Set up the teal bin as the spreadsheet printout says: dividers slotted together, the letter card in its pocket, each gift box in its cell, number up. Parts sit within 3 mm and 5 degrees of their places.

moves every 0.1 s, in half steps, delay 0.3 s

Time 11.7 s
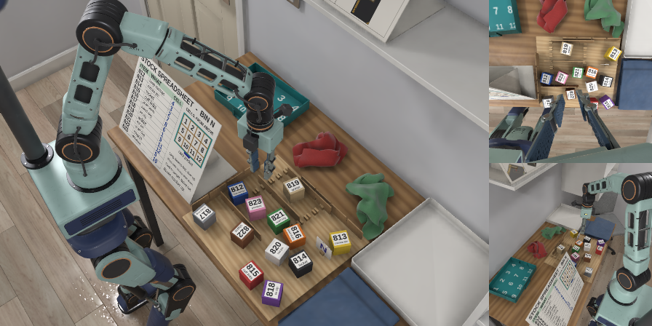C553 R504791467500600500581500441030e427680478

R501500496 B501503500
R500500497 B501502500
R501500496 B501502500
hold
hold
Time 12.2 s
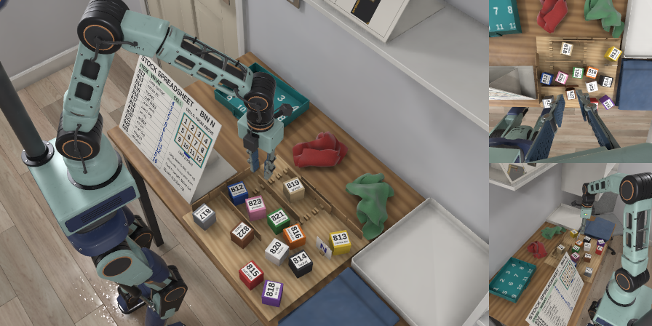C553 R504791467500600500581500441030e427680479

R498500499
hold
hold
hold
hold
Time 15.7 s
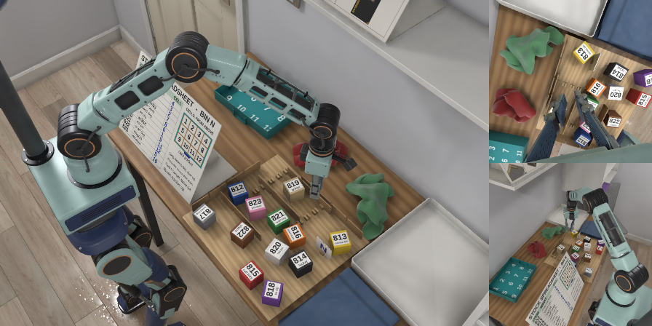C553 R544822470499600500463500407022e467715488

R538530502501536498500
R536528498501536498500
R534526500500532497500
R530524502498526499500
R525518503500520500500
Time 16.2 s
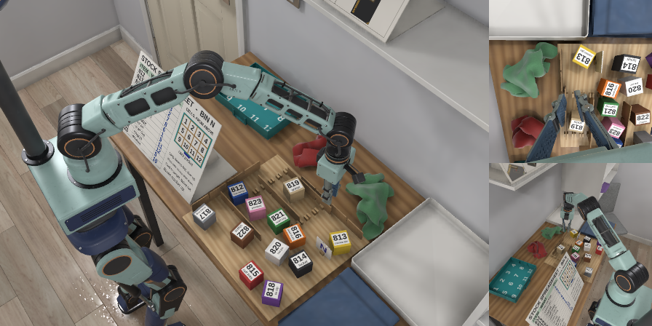C553 R554830471499600500434500424022e475729488

R516512502501516498500
R510508500501510498500
R504504501
R502502501500502500500
hold
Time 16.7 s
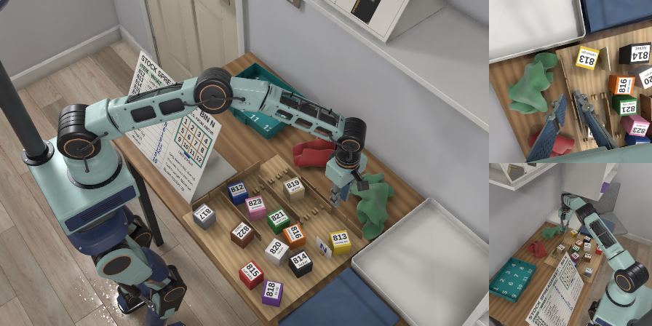C553 R560835471499600500422500438022e478739486

hold
hold
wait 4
R500508500
R500518500
R502530501
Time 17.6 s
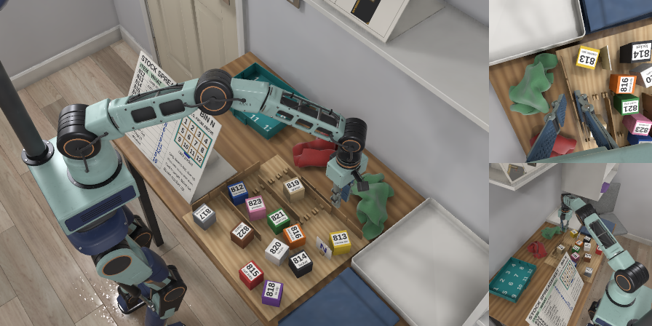C553 R560835471499600500421500438022e478739486

R502538501
R502540501498500499500
R500536503
R499532502
R500530500
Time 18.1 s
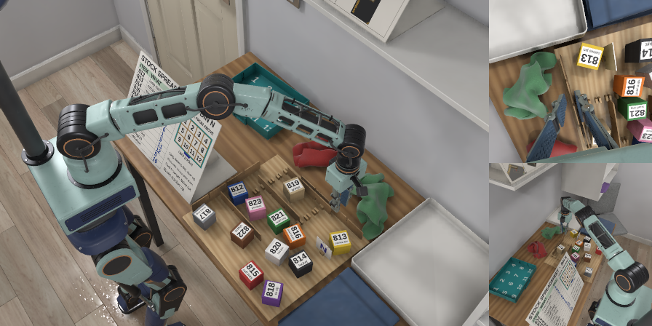C553 R560843472499600500421499438022e479744486

R501524498
R500518500
R500510500
hold
hold
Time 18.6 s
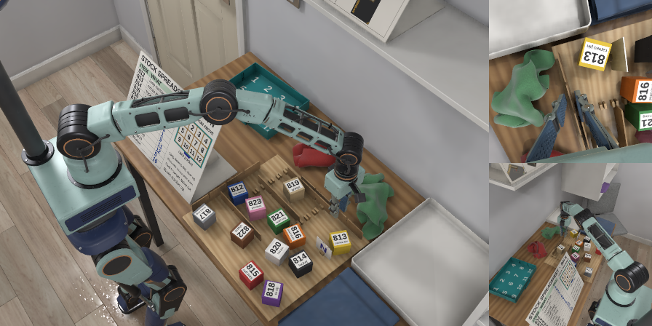C553 R560851472499600500421499438022e480748486

R500500500500500500478
hold
hold
hold
hold
hold
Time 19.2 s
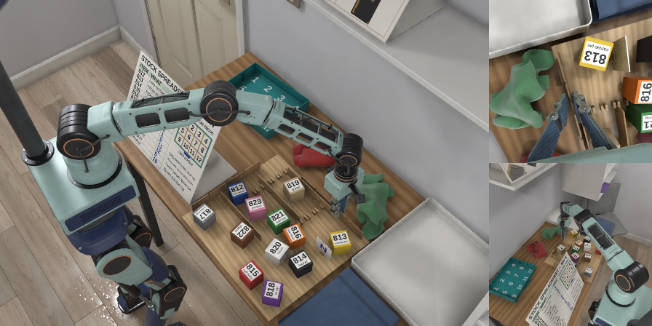C553 R560851472500600500421499438002e480749486

hold
hold
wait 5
R500488500
R500474500
R502456501
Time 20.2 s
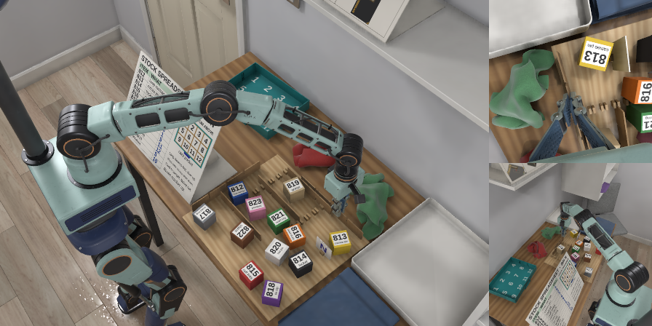C553 R560851472500600500421499438002e480749486

R500446503
R500438503502500501500
R498434503
R490436517
R481446540500498500500
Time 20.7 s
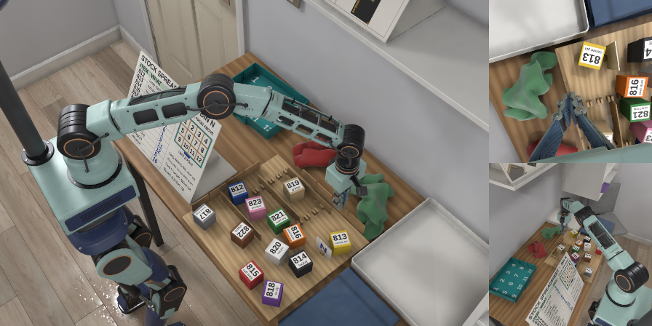C553 R561839472500600500421500438002e479741487

R473466569
R468484590500498500500e475460563
R464496598499498502500
R463498596499498502500
R463500596
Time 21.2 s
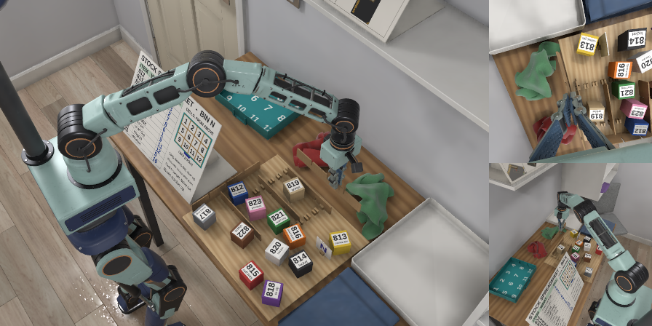C553 R555827486500600501422501437002e473728496

R464500598502498501500
R465500598
R464500595500498500500
R465500598500496500500
R466498599
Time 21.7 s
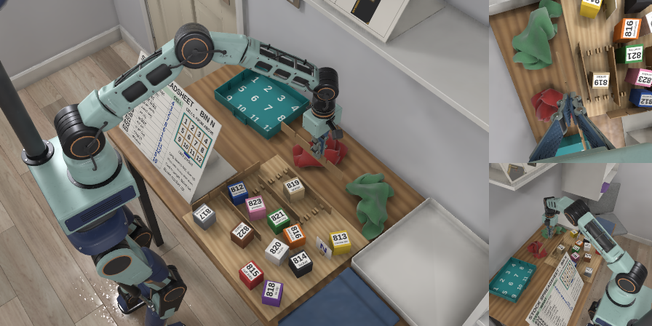C553 R545827513500600500423500436002e465722511

R466500596502498501500
R463502596
R466502596
R466500599500498500500
R467500597
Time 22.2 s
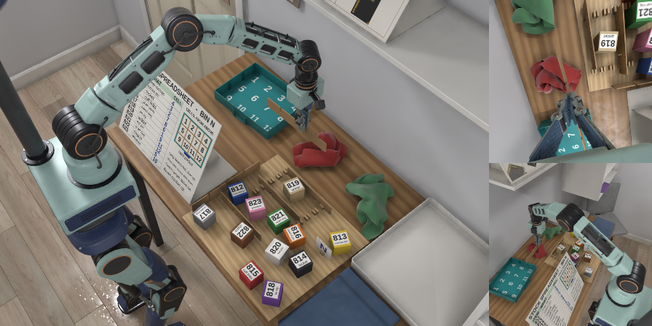C553 R535827539500600501425500434002e457720523

R464498598502498501500
R463496599502498501500
R466496599500498500500
R467500597500498500500
R466504596
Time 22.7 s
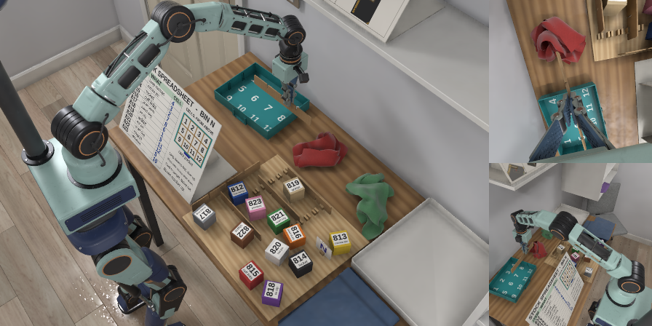C553 R525827566499600501426500433001e451724534

R472514581503498500500
R477524563
R489538536
R497544515
R499540504
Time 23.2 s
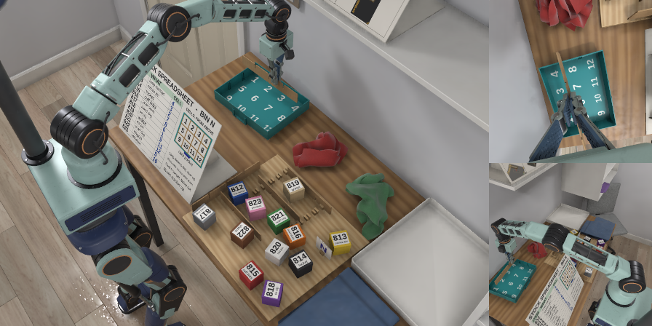C553 R517829589499600500427500432002e447733543

R500528500500498500500
R500514500
hold
hold
hold
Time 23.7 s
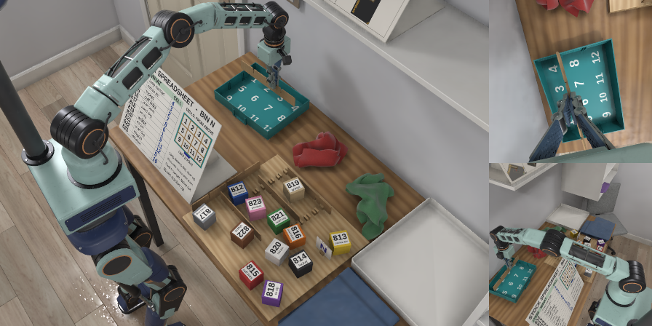C553 R517838591499600501427500431002e448739544

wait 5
R502506501498502499500
R503510500
R503514500
R503512500
R502510501
R499508502
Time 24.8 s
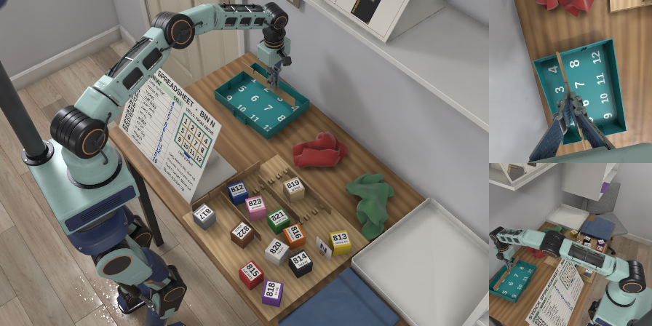C553 R517840591500600500427500432002e449741545

hold
hold
hold
hold
R501502498
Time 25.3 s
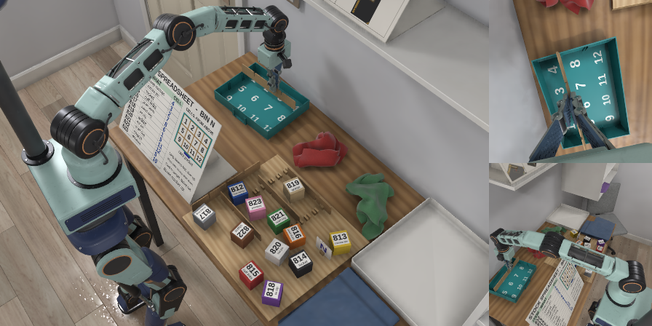C553 R517842591500600500427500432002e449742545

R504506498
R503510500
R502510501
R501512498
R501512498
R501510498
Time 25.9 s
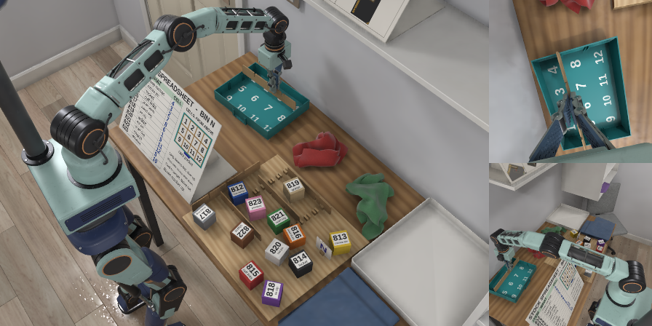C553 R517844592500600500427500432001e449743545

R501510498
R501512498
R501512498
R501512498
R501512498
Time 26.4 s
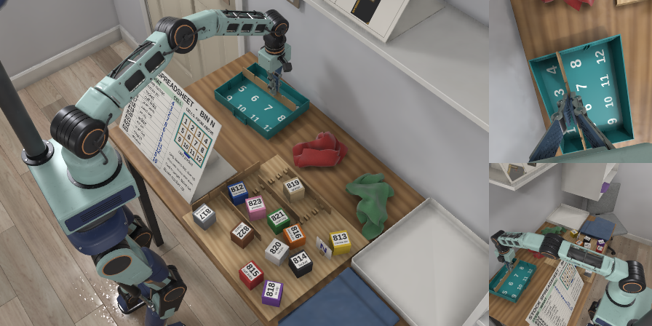C553 R517846591500600500427500432001e450745545

R500498500
R500492500
hold
hold
hold
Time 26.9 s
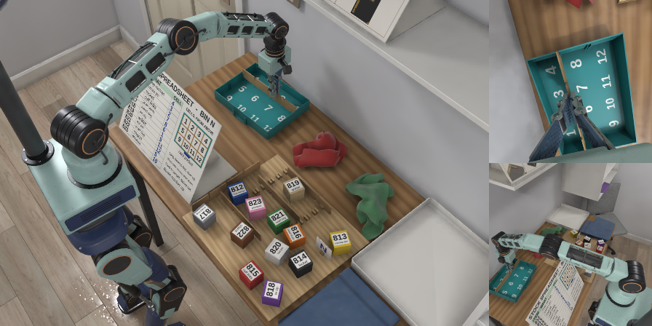C553 R517847591500600500427500432002e450745545

hold
R501500498
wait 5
R498502499
R497506500
R496508502
R498510503
R499510502
R499510502
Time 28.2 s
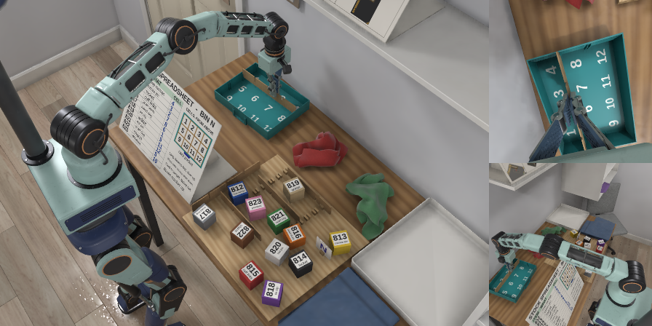C553 R517848591500600500427500432002e450746545

R499512502
R499512502
R499510502
R500510500
R500510500
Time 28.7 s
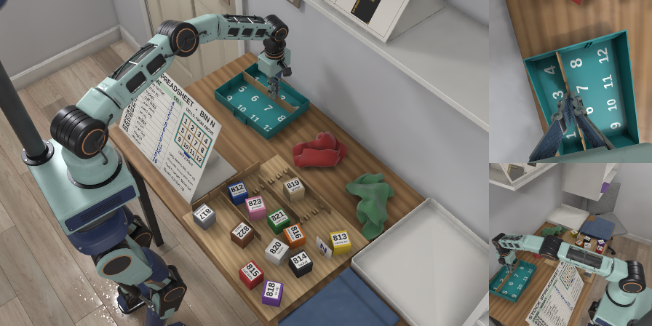C553 R517851592500600500427500432002e450748545

R500510500
R500500500
hold
hold
hold
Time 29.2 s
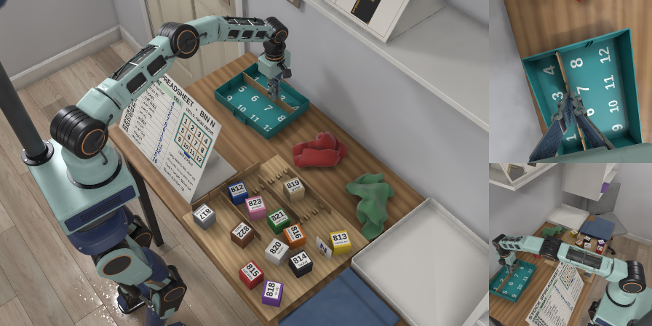C553 R517853592500600500427500432001e451749545

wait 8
R500500500500502500514
hold
hold
hold
hold
hold
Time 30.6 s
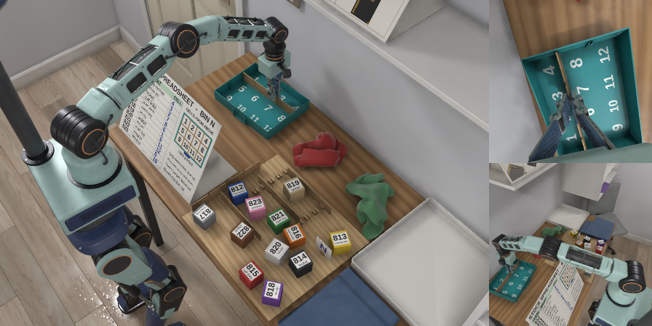C553 R517853592500600500426500433018e451749546

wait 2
R500490500
R500476500
R500458500
R497448498
R495436489499506502500
R492436477497512500500
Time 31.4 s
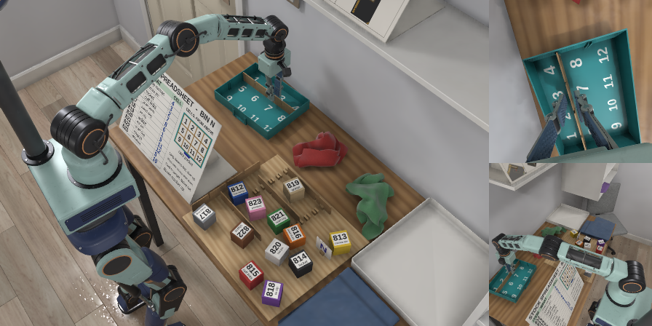C553 R517849592500600500426500433020e450745545

R488456462497522498500
R485480450495530497500
R485494445494534498500
R484498444494536498500
R483498441494536498500
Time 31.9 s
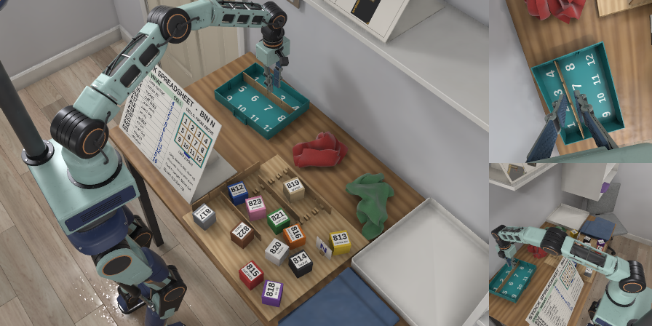C553 R515835585501600499418500442020e444730544

R483496441494534498500
R483496441493534500500
R482498443493536500500
R484500444493536500500
R484498444493534500500
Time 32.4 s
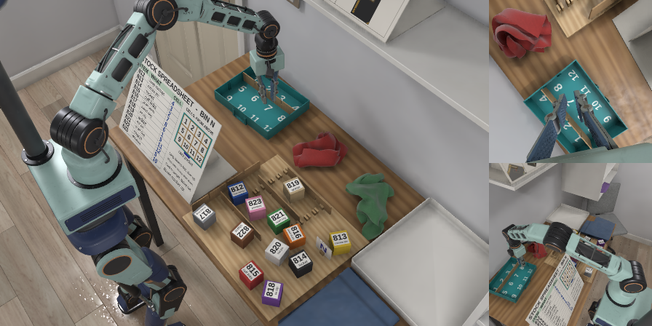C553 R511834570502600493404500472020e439721543

R485498442494534501500
R483498441494536501500
R482500443494536501500
R482500443493534503500
R485500442493534503500
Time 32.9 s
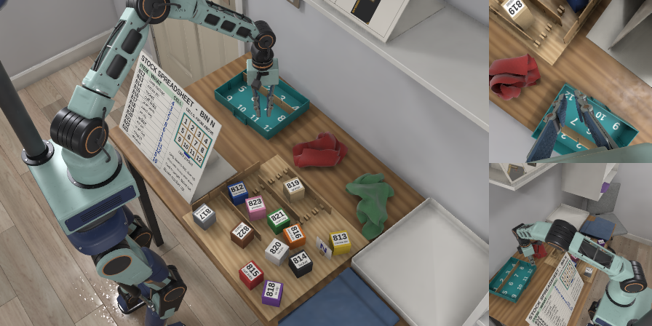C553 R507834554499599488400500506020e436717542

R486500441493534503500
R482498446493534503500
R481498444493534503500
R482500443495536504500
R483500441495536504500
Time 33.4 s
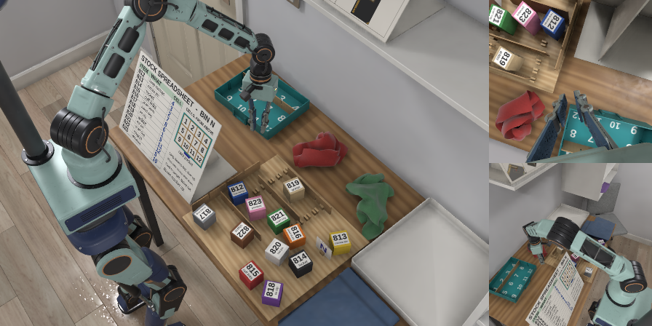C553 R502834538493598484407499538020e435715541

R485498442495534504500
R485498442495534504500
R484502447495532504500
R483506451495528504500
R479518460498520503500
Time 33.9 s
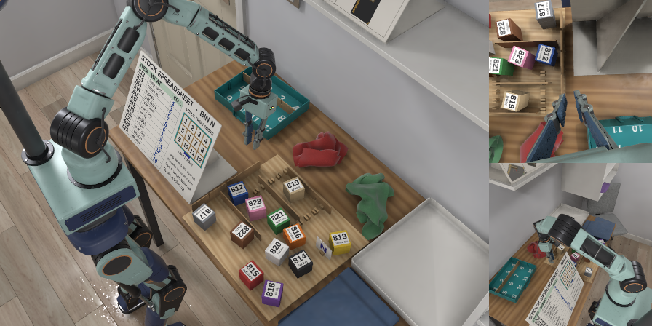C553 R498833522485597483425499566020e438713538

R477528471499510502500
R478528479e501508506
R484520488
hold
R498502499
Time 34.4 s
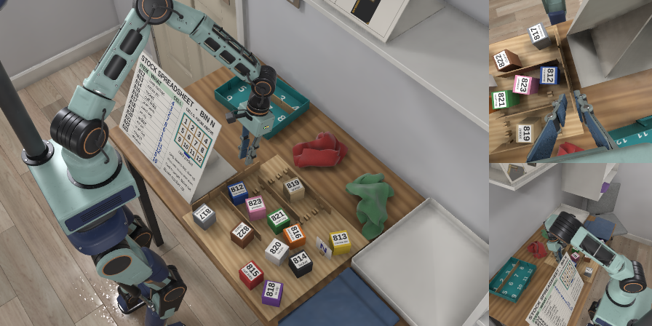C553 R492838511479597485439500579020e440715537

hold
hold
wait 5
R500508500
R498516499
R498522499
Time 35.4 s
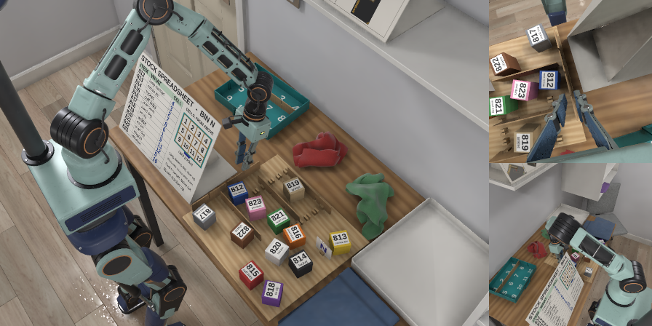C553 R491840510479597484439500579020e440715538

R498526496
R501526496
R500524497
R497522500
R496520499
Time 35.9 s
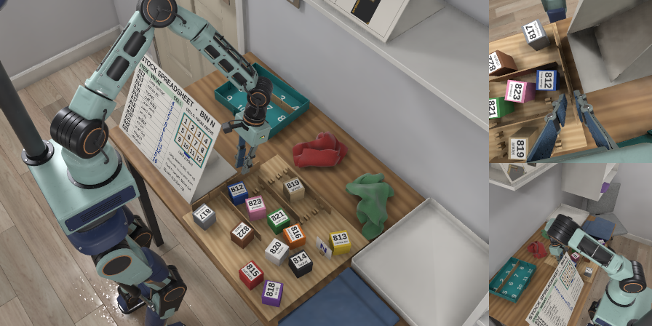C553 R491846510479597484439500579020e443719538

R497516498
R498514499
R498510499
hold
hold
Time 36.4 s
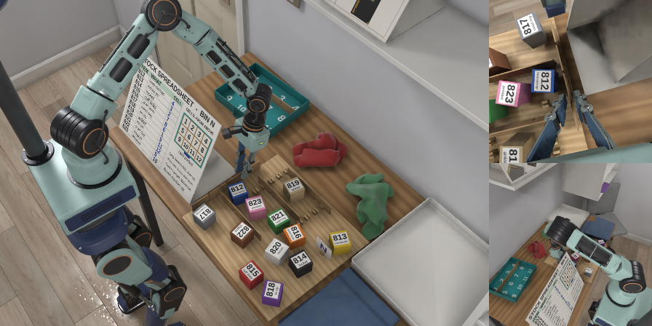C553 R490851509479597484439500579020e444721539

hold
R500500500500500500480
hold
hold
hold
hold
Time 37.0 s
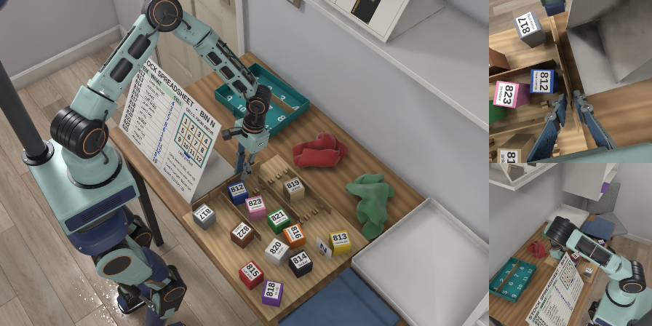C553 R490851509479597484439500579013e445722539

hold
hold
hold
hold
hold
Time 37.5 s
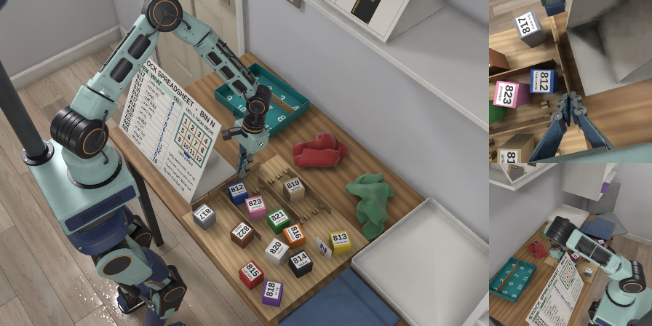C553 R490851509479597484439500579002e445722539

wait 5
R502488501
R502476501
R503462502
R503450502
R505440503500498500500
R508434506500494500500
R515440513499486502500
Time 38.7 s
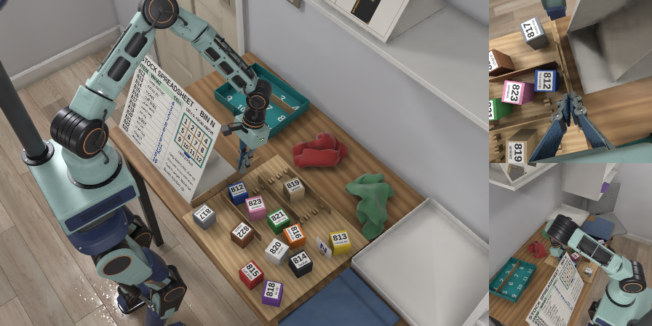C553 R490843510480597484439500579002e442717538

R521452525499478502500
R527472531499470502500
R527490531500466500500
R528498533500466500500
R530498534500466500500
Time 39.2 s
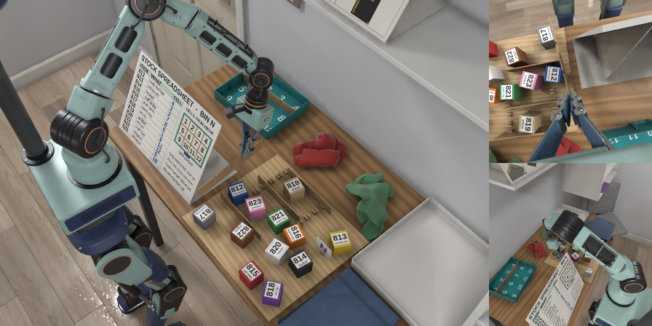C553 R495829515482597481427500568002e436711537

R528498533500466500500
R529498531501464498500
R528496533501464498500
R523496536500466500500
R513496547500466500500
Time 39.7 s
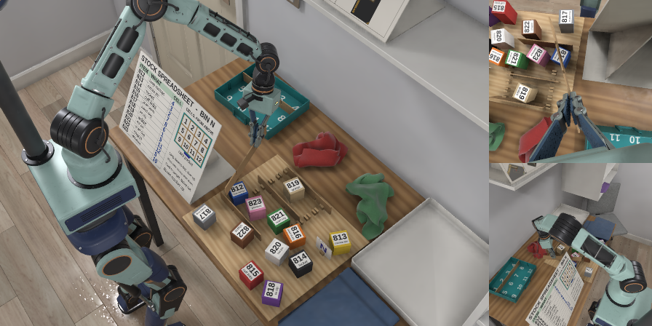C553 R503829524489597476409500541002e436713539

R505496558501466498500
R492498570501466498500
R482502580500466500500
R478504585500466500500
R479504588500466500500
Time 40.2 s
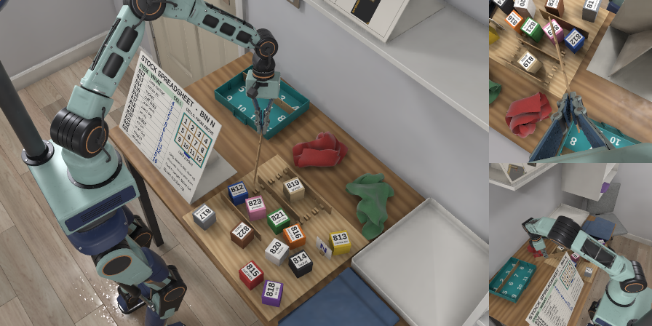C553 R505828538498597474400500509002e433714542

R480500586500466500500
R477500587502464501500
R477500587502464501500
R479502588500466500500
R480504586500466500500
